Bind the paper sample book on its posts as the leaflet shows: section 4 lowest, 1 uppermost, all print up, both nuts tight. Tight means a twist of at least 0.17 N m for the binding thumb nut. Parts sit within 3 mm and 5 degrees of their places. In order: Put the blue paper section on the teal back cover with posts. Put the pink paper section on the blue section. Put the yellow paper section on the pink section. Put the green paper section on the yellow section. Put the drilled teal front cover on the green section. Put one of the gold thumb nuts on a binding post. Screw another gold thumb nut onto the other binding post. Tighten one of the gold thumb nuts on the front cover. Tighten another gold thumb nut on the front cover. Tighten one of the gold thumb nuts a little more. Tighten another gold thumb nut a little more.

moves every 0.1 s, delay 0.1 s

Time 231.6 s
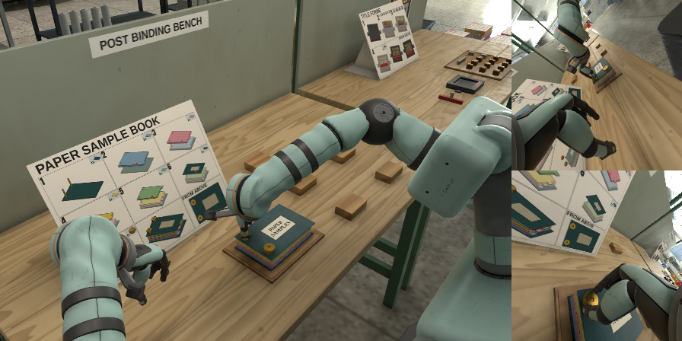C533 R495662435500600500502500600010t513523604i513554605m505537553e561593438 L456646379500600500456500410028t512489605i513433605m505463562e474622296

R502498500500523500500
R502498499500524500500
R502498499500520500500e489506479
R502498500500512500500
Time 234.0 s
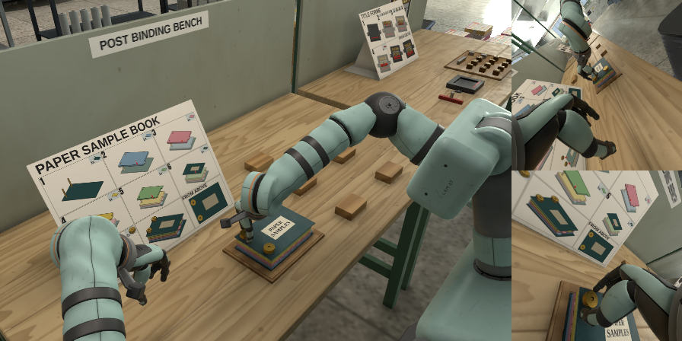C533 R495662435504600502461499592021t512517604i512563606m505537562e564592443 L456645379500600500456500410028t512489605i513433605m505463562e474622296

R501500498505452495500
R502499498506452495500
R502499499508452496500e519516526
R503500499511452498500
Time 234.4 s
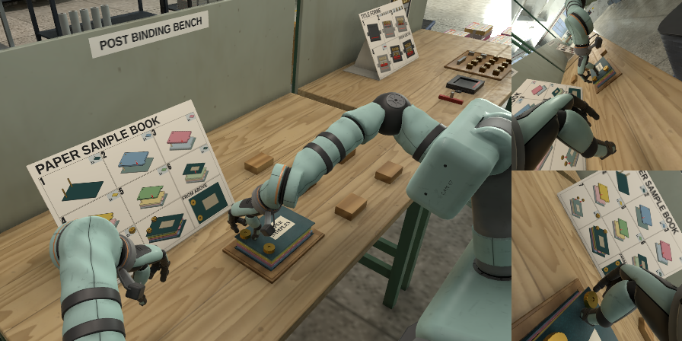C533 R495662434506598516409499540021t512517604i512563606m505537562e573598457 L456646379500600500456500410028t512489605i513433605m505463562e474622296

R504500498512452499500
R504501498512453500500
R504500500513453504500
R505500501513454508500
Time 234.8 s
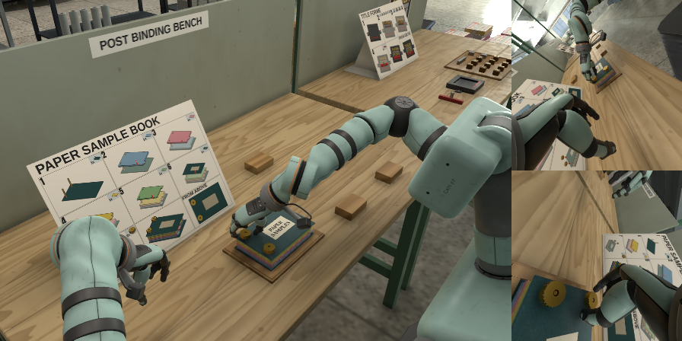C533 R495662434487593534405499468021t512517604i512563606m505537562e581604467 L456646379500600500456500410028t512489605i513433605m505463562e474622296

R506501501513455510500
R505501501512458510500
R503501501507476506500e507503504
R501500500502497502500
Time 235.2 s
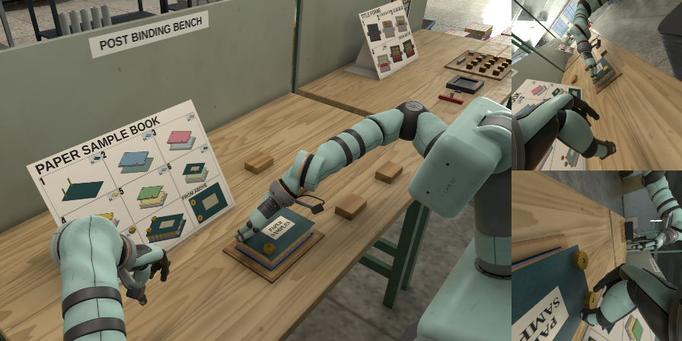C533 R496662434455583533440499420021t512517604i512563606m505537562e591610474 L456645379500600500456500410028t512489605i513433605m505463562e474622296

R500499499500504500500
hold
hold
hold
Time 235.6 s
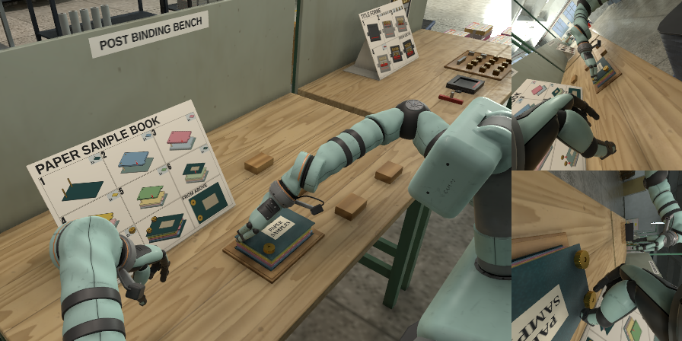C533 R495663434453582534441500419021t512517604i512563606m505537562e591609473 L456646379500600500456500410028t512489605i513433605m505463562e474622296

R502499500t500504501i500493500
hold
Rt500505500i500493499
Rt500506500i500493500
Rt500506500i500498500
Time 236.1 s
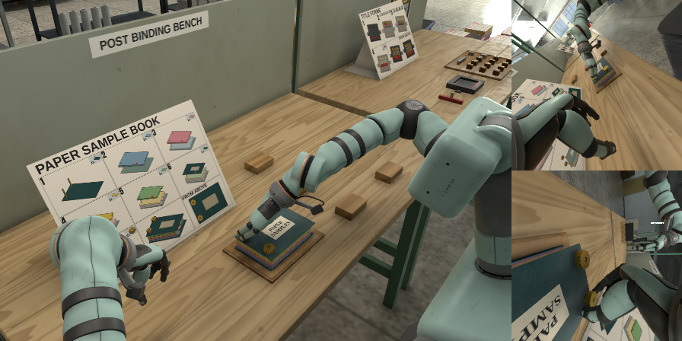C533 R495663434454582534441500419014t513520605i512557606m505537562e591609473 L456646379500600500456500410028t512489605i513433605m505463562e474622296

Rt500502500
Rt501511497i502486496m500500499
Rt503524491i505473489m500500497
Rt504534483i507465481
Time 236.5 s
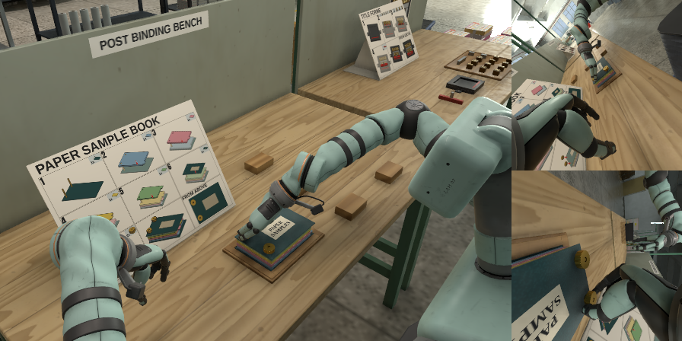C533 R495663434454582534441500419010t512524605i512555606m505537561e591609473 L456646379500600500456500410028t512489605i513433605m505463562e474622296

Rm500500497
Rt505534483i507465481m500500497
hold
Rm500500497
hold
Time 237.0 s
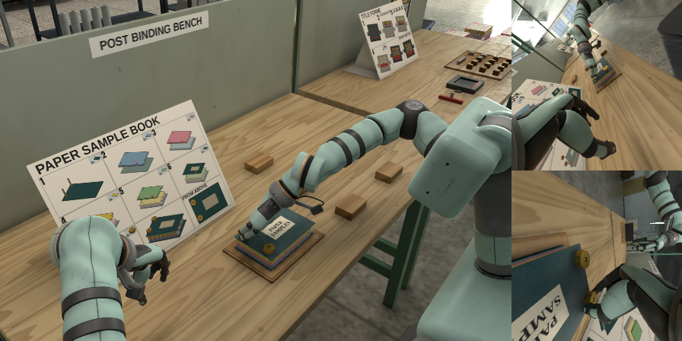C533 R495663434453582534441500419008t512525604i513554605m505537557e591610473 L456646379500600500456500410028t512489605i513433605m505463562e474622296

R502499499500503500500
R501499499500508500500m500500498
R501498499500512500500
R501498499500512500500
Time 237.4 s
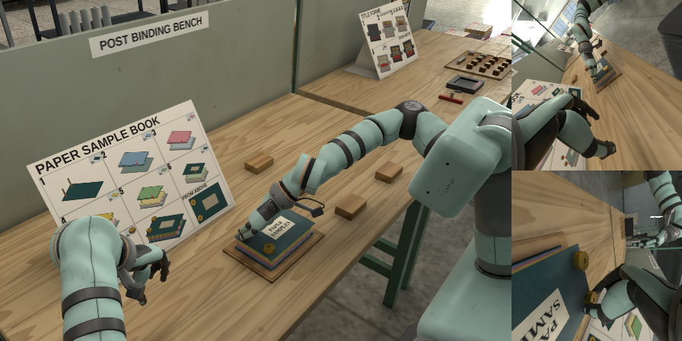C533 R495663434456582537435500424008t512525604i513554605m505537554e590610473 L456645379500600500456500410028t512489605i513433605m505463562e474622296

R501498499500510500500
hold
hold
hold
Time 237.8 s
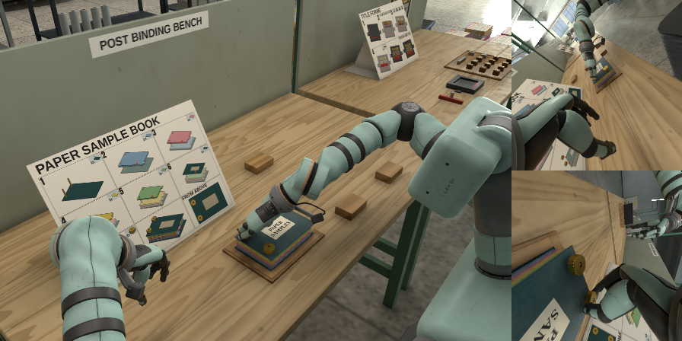C533 R495663434461582542427500432008t511524604i513554605m505537554e589610472 L456646379500600500456500410028t512489605i513433605m505463562e474622296

R501499499501508500500
R501499499501515500500t507534483i507466481m500501499
R501498499500514500500
R501498499500511500500
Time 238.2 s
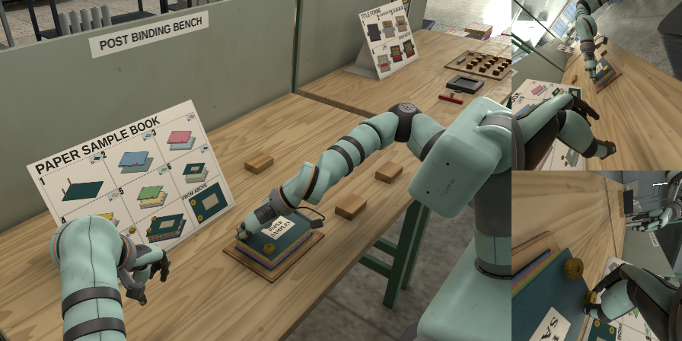C533 R495663434467582547418500442009t511524604i513554605m505538553e586610471 L456646379500600500456500410028t512489605i513433605m505463562e474622296

hold
hold
hold
R501498500500509500500
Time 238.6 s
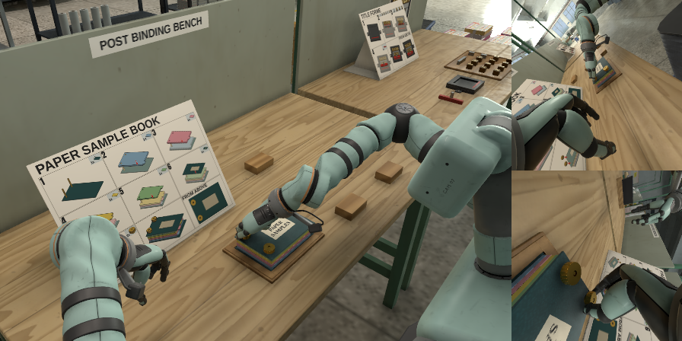C533 R495663434470582549415500448009t512524604i513554605m505538553e584610470 L456646379500600500456500410028t512489605i513433605m505463562e474622296

R500498500500516500500
R500498499501514500500
R501498500501510500500
R501498500500506500500
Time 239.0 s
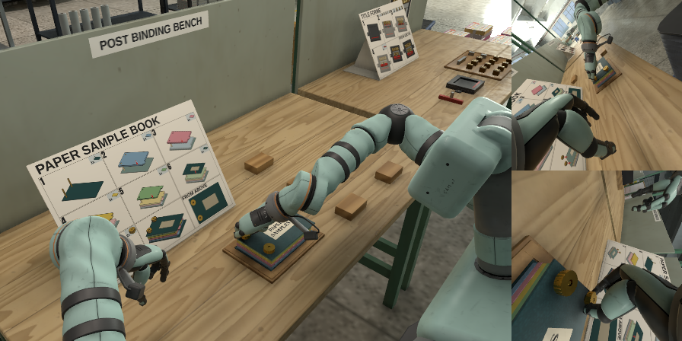C533 R495663434479582554407500464009t511524604i513554605m505538553e580609467 L456646379500600500456500410028t512489605i513433605m505463562e474622296

hold
R502498500
hold
R502498500500502500500t508535482i507466482
R501498500500509500500
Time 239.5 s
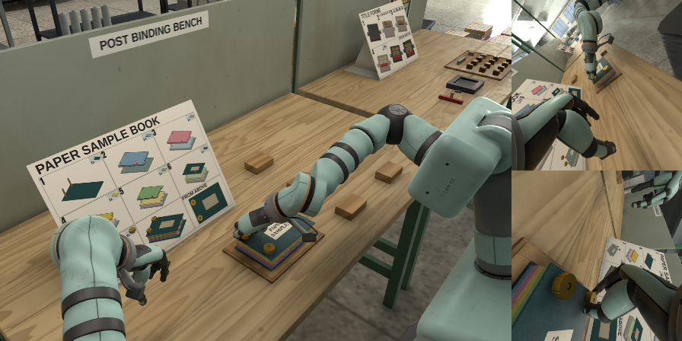C533 R495663434481582554406500467009t511524604i513554605m505538553e579609466 L456646379500600500456500410028t512489605i513433605m505463562e474622296

R501498500500515500500e486495488
R501498499500514500500
R501498499500510500500
R501498500501506500500
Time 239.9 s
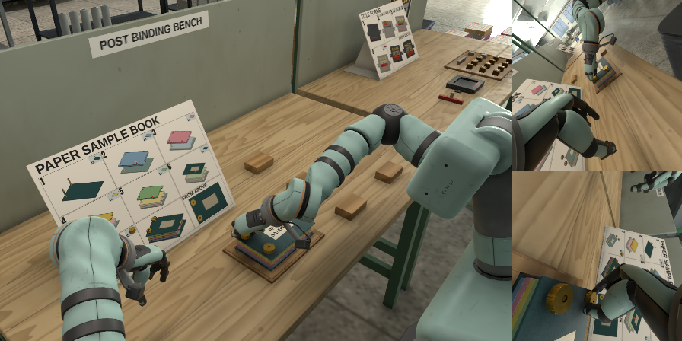C533 R495663434490582556402500483009t511524604i513554605m505538553e575607463 L456646379500600500456500410028t512489605i513433605m505463562e474622296

hold
R502498500500501500500
hold
R502498500500502500500
R501498500500509500500
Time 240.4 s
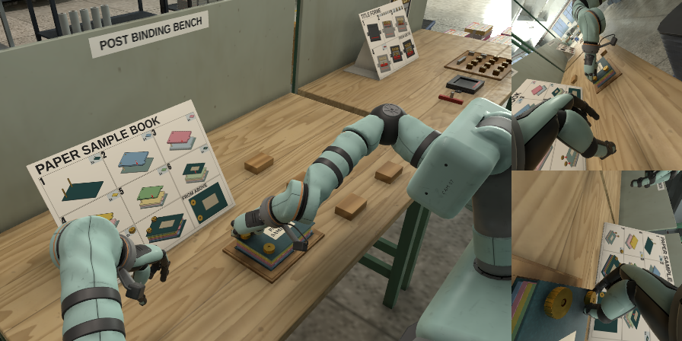C533 R495663434492582557401500487009t511524604i513554605m505538553e574607462 L456646379500600500456500410028t512489605i513433605m505463562e474622296

R501498500500515500500t510535482
R501498500500514500500
R501498500500511500500
hold
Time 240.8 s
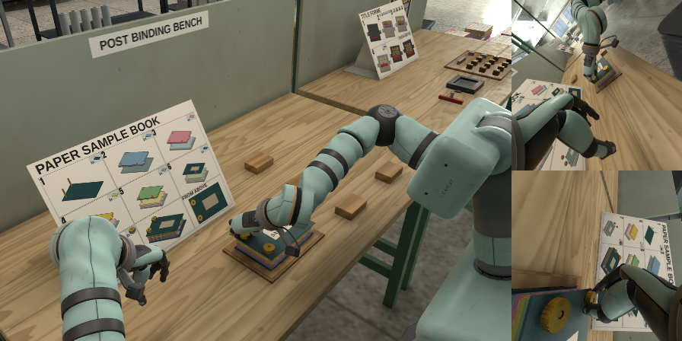C533 R495663434501582557400500503009t512524604i513554606m505538553e570605458 L456646379500600500456500410028t512489605i513433605m505463562e474622296

hold
hold
R501498499500509500500
R500498497500516500500
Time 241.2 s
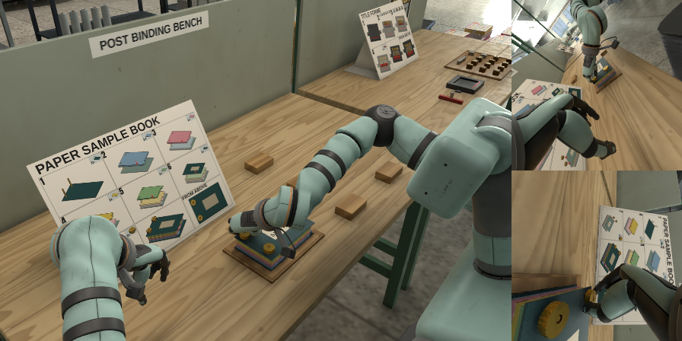C533 R495663435504582557400499508008t514526604i513554605m505538553e569605457 L456646379500600500456500410028t512489605i513433605m505463562e474622296

R500498496500514500500
R500498496500510500500
R501498496500506500500
hold
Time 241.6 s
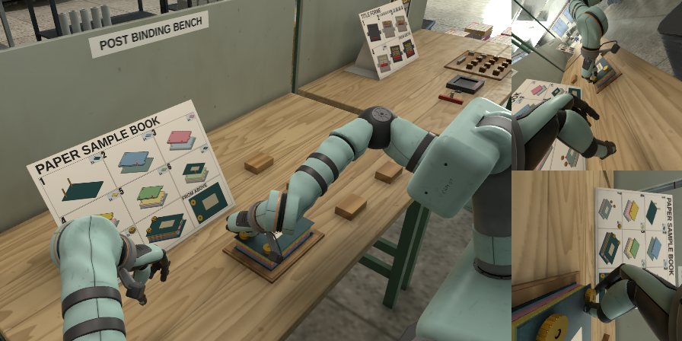C533 R495663435515582555404500527007t512526604i513553605m505538553e565603451 L456646379500600500456500410028t512489605i513433605m505463562e474622296

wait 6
R501498496
hold
hold
hold
hold
R501498499500500500500
hold
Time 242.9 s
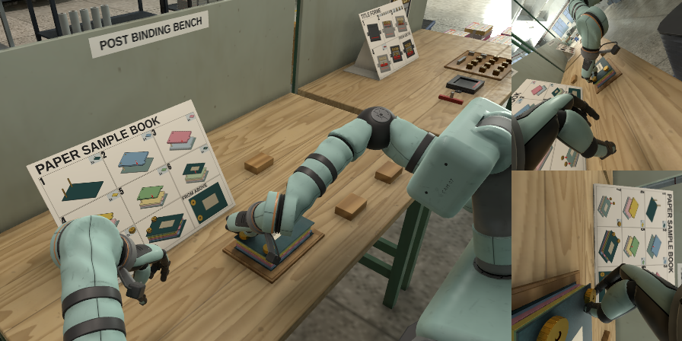C533 R495663435516582555404499529007t512526604i513553605m505538553e564603450 L456646379500600500456500410028t512489605i513433605m505463562e474622296

hold
hold
R501498500500500500500
hold
hold
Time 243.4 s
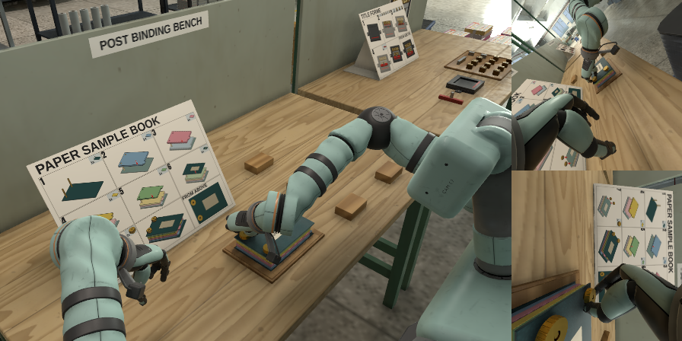C533 R495663436516582556404499529006t513526604i513552605m505538553e565603451 L456646379500600500456500410028t512489605i513433605m505463562e474622296

hold
R501498500500500500500
hold
hold
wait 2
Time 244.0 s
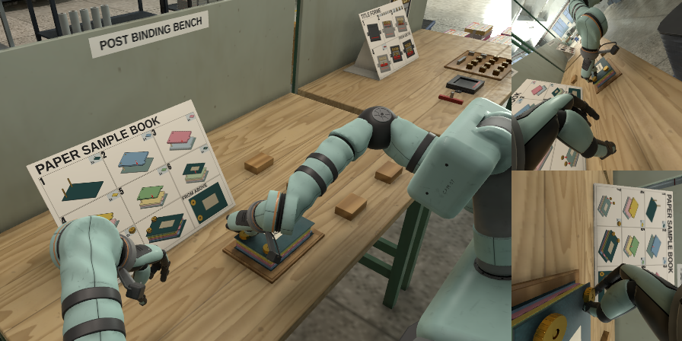C533 R495663436516581556404499528006t514526604i513552605m505538553e565603451 L456646379500600500456500410028t512489605i513433605m505463562e474622296

Rt507529485i506475486
Rt502523488i505476485
Rt502522487
R500500496t502519489i505479487
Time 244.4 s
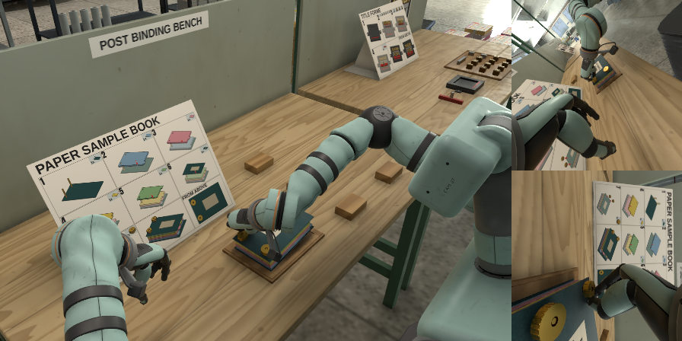C533 R495662437516581556404499529000t514536601i514543603m505538553e565603451 L456645379500600500456500410028t512489605i513433605m505463562e474622296

Rt502506496i502492496
Rt503495500i500503501
Rt504494500i500504501
Rt503494500i500504501
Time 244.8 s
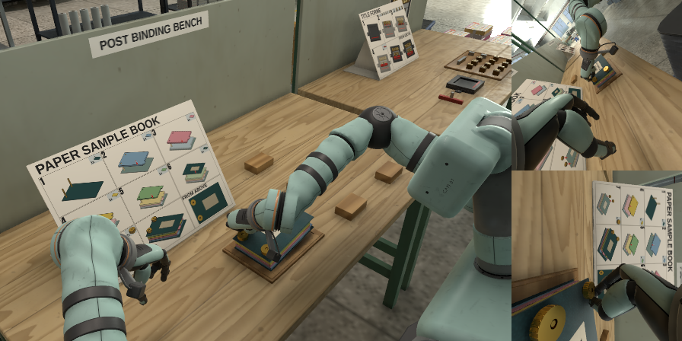C533 R495663437516581556404499529000t511536600i515544603m505538553e565603451 L456645379500600500456500410028t512489605i513433605m505463562e474622296

Rt502496500i500504500
Rt502496501i499505500
Rt502489503i499512501m500501503
Rt503487503i499514501m500500504
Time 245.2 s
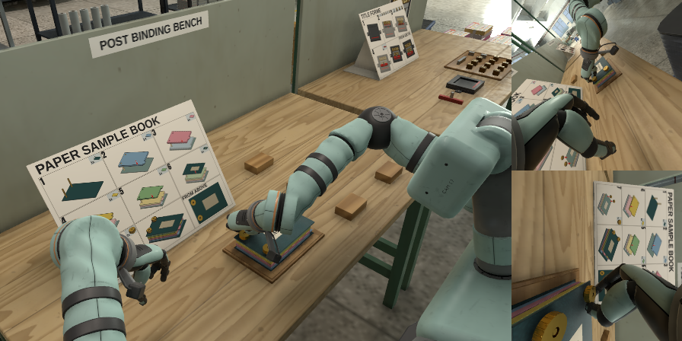C533 R495663437516581556404499529006t511526601i514552605m505538553e565603451 L456646379500600500456500410028t512489605i513433605m505463562e474622296

Rt502487503i499512501m500499507
Rt500494501i500504500m500499506
Rt499500500m500499505
Ri500498500
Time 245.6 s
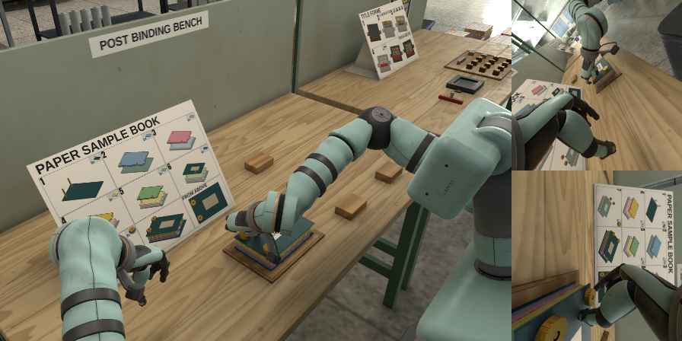C533 R495663435516581556404499529026t514513605i512566606m505537559e565603451 L456646379500600500456500410028t512489605i513433605m505463562e474622296

hold
Rm500500501
hold
Ri500499499
hold
Ri500499500
Rt500501500
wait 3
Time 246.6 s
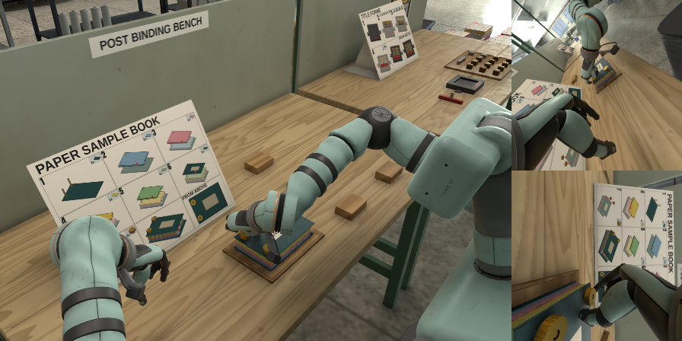C533 R495663436516581556404499529021t513516604i513563606m505537562e565603451 L456646379500600500456500410028t512489605i513433605m505463562e474622296

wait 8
R502498499500498500500
R502498496499489500500
R502499494499479500500
R503499496500474500500
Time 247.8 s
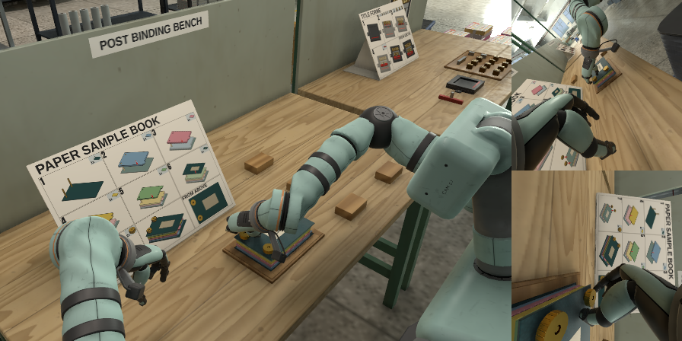C533 R495663434509582557401500517021t513516604i513563606m505537562e566604453 L456646379500600500456500410028t512489605i513433605m505463562e474622296

R504499498500476500500
R502499500500491500500
R501499500500505500500
R500498499500506500500
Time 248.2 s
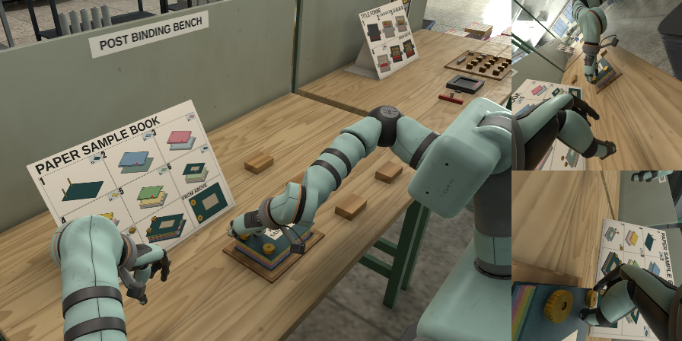C533 R495663434496582558400500494021t513516604i513563606m505537562e572607460 L456645379500600500456500410028t512489605i513433605m505463562e474622296

hold
R502498500499501500500
hold
hold
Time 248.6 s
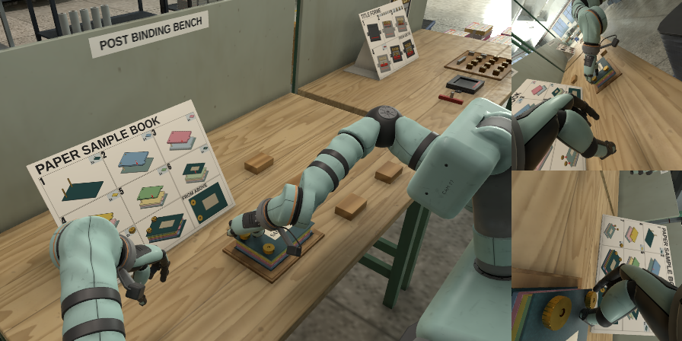C533 R495663434499582557400500498021t513516604i513563606m505537562e571606459 L456646379500600500456500410028t512489605i513433605m505463562e474622296

R501499500
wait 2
Rt499504500i500494500
hold
R501498500t500504500i500494500
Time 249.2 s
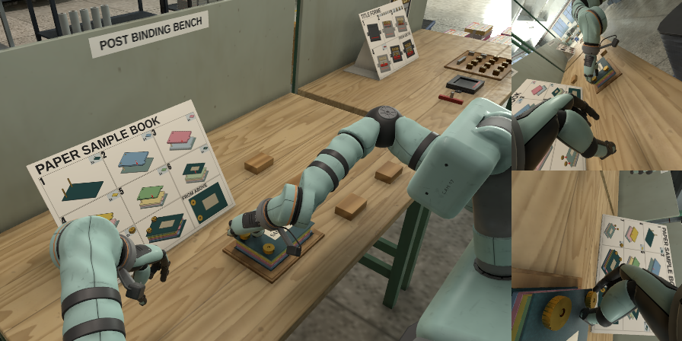C533 R495663434499582557400500498018t513518604i513560606m505537562e571607459 L456646379500600500456500410028t512489605i513433605m505463562e474622296

Rt500504500i500494500
Rt500504500i500494500
Rt500504500i500499499
Rt500506499i501491498
Rt502519494i504478492m500500498
Rt503530487i506468484m500500497
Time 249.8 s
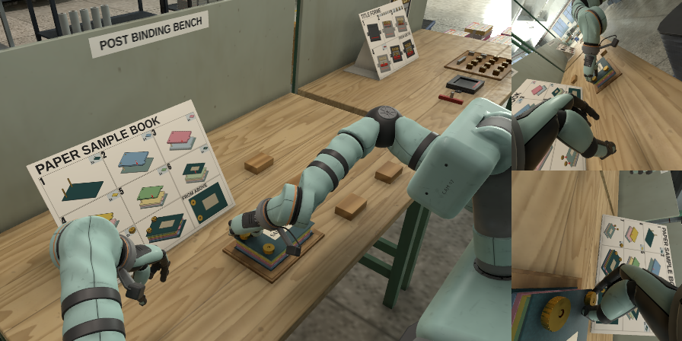C533 R494663434499582557400500498011t512522605i513555606m505537562e571607459 L456646379500600500456500410028t512489605i513433605m505463562e474622296

Rt504533485i506466481
Rt505534484i506466481m500500497
hold
Rm500500497
hold
R502498500500503500500
R501498500500508500500t507534484m500500498
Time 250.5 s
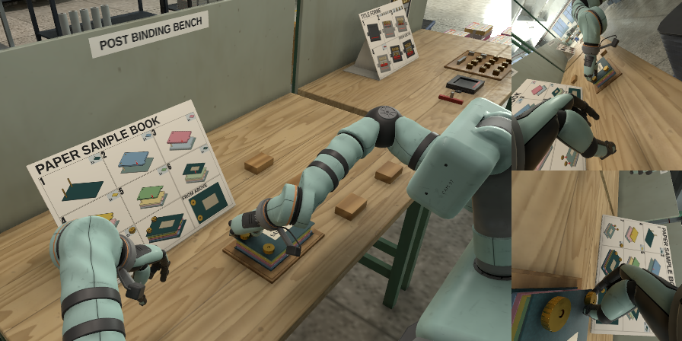C533 R494663434499582557400500498009t511523604i513553605m505537557e571607459 L456646379500600500456500410028t512489605i513433605m505463562e474622296

R501498500500510500500
R501498500501510500500
R501498500501508500500m500500498
hold
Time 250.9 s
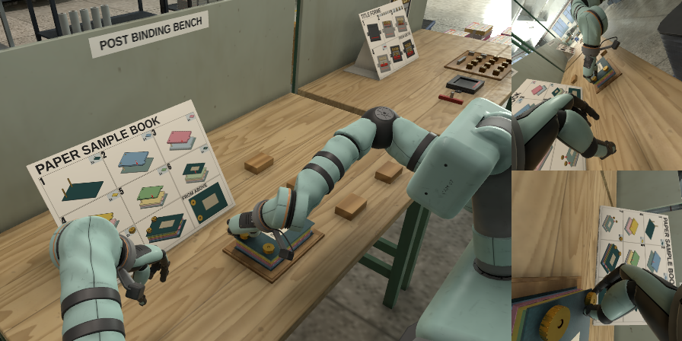C533 R494663434506582557401500511009t512523604i513553605m506537555e568605455 L456646379500600500456500410028t512489605i513433605m505463562e474622296

hold
R502499502500506500500
R502499503500511500500
R502498503500512500500
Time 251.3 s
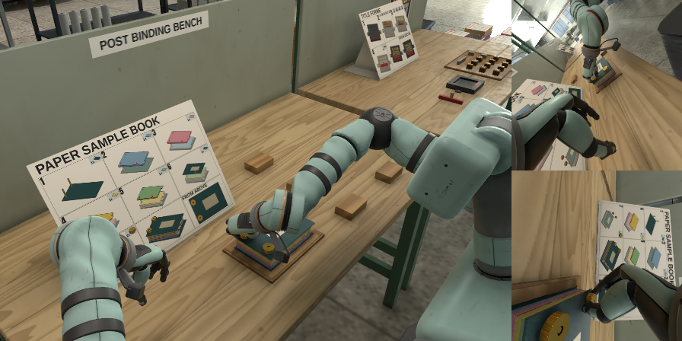C533 R494663433510582557402500518007t514525604i513552605m506537553e566605453 L456646379500600500456500410028t512489605i513433605m505463562e474622296

R502498503500510500500
hold
hold
hold
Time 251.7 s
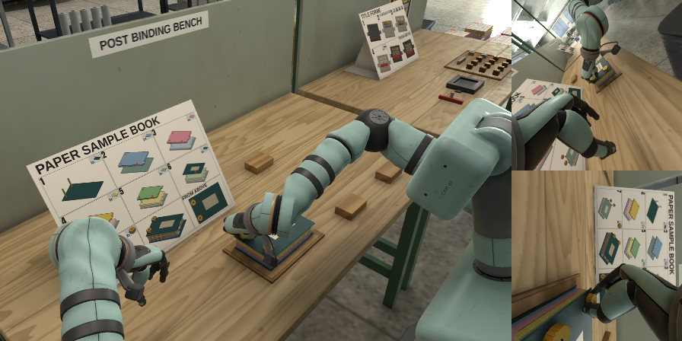C533 R494663433517582555405500530007t513525604i514552605m506537553e564604450 L456646379500600500456500410028t512489605i513433605m505463562e474622296

R503499503
R503499503500502500500
R503499504500507500500
R502499504500512500500
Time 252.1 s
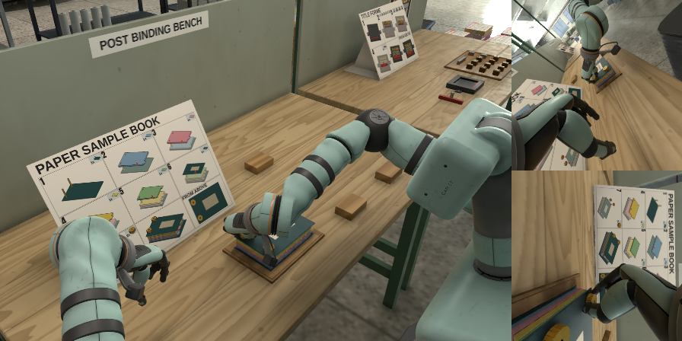C533 R494663433518582554405500532007t513525604i514552605m506537553e564604449 L456646379500600500456500410028t512489605i513433605m505463562e474622296

R502499504500512500500
R503499505501510500500
R504499504501507500500
hold
